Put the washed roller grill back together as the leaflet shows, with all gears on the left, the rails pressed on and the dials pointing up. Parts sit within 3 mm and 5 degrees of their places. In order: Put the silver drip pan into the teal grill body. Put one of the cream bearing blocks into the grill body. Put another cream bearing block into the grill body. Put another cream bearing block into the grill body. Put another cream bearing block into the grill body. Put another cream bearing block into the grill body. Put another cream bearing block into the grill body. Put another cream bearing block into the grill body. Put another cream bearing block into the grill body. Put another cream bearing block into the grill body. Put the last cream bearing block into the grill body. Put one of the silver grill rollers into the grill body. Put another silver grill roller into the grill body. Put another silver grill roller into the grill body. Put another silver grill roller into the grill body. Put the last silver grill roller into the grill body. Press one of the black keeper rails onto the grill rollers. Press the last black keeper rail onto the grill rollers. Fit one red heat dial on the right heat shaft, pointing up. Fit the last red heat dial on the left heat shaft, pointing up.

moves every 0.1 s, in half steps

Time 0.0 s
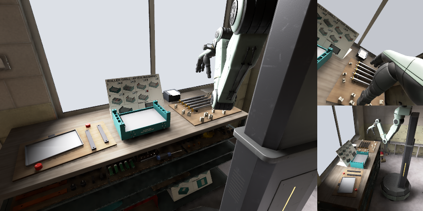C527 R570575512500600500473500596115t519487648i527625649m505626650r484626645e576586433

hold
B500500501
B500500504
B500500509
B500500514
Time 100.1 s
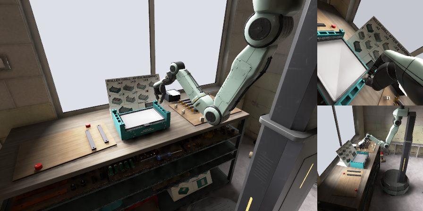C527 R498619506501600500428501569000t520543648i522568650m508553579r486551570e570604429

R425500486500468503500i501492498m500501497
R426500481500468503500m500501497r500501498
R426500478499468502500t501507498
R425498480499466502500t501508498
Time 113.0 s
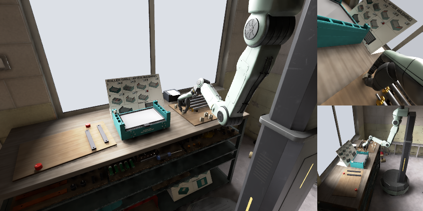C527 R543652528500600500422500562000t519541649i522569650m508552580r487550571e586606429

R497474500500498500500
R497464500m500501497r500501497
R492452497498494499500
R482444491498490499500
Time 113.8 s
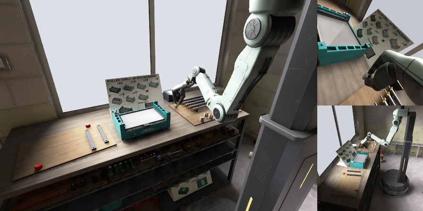C527 R530631523501600500413501550001t519541649i522569650m508553577r487551568e582604435

R423456469499482502500
R422456468499482502500
R422464468499480502500
R420474466500480500500
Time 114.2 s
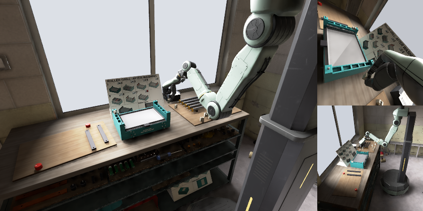C527 R513622515501600500407501537001t519541649i522569650m508553577r487551568e575602438

R420486466500480500500
R419494468499478502500
R422498468499478502500
R424498467499478502500
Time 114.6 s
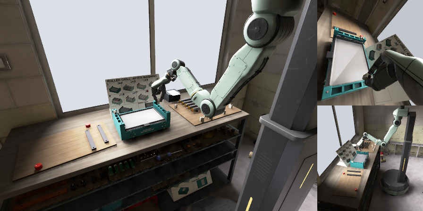C527 R495620507501600500402501521001t519541649i522569650m508553577r487551568e567599441

R423498466500478503500
R421496465500480503500
R420494466499480502500
R420494469500478500500
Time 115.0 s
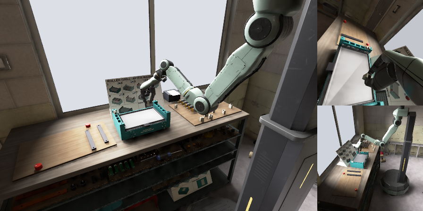C527 R477619499501600500400501505001t519541649i522568650m508553577r487551568e558595443

R419500468502478501500
R418504465500478503500
R419502468499478502500
R418500472499480502500
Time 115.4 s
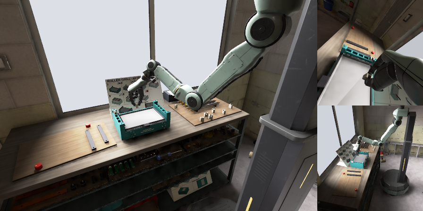C527 R459620491501600500401501487001t519541649i522568650m508553577r487551568e547589445

R421498472500480503500
R425498470500480503500
R423498469500478503500
R425502470502480501500
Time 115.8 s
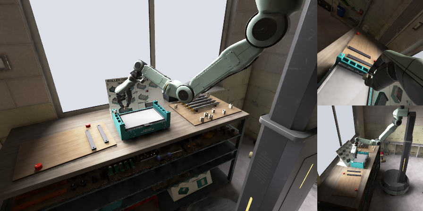C527 R441620484501600500404501471001t519541649i522568650m508553577r487551568e535580447

R437510477500484500500
R455516483499488502500
R473522492500494503500
R487526497
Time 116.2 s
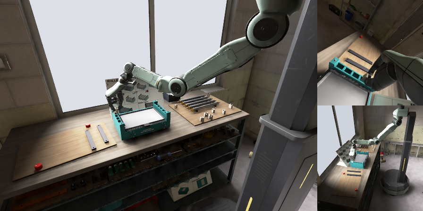C527 R430623480501600500408501462001t519541649i522568650m508553577r487551568e527573448

R496524499
R498516499
R500508497500498500500
hold
